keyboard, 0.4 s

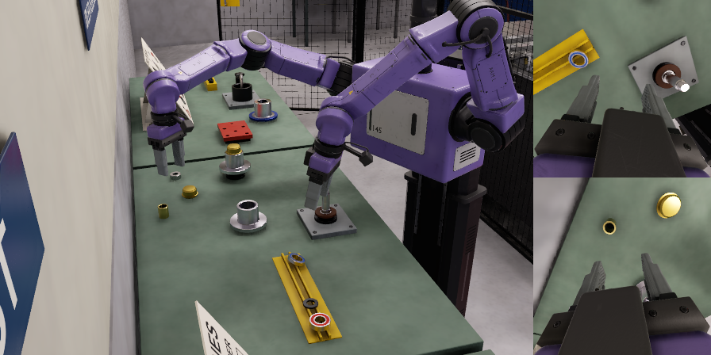R -274 615 1342, 1 100 0, 53 0 85, 55. L 95 633 1177, -20 98 7, 42 2 91, 64. Base. Camera 766, -2 44 90, 100 4 0

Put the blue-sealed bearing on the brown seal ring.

L> a8 f19 s31 i1 q15 j4
